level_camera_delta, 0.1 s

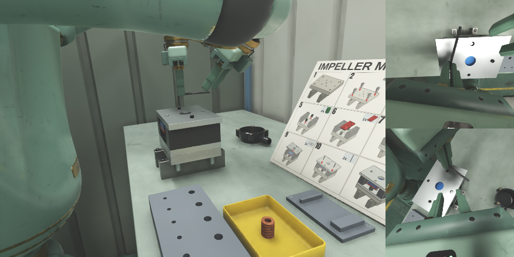R 44 60 612, -55 74 38, 57 0 82, 30. L -39 80 676, 0 100 0, 3 0 -100, 4. Base. Camera 287, -2 27 96, 100 7 0

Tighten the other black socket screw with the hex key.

R500500500 L500503500500500500496 B500500500
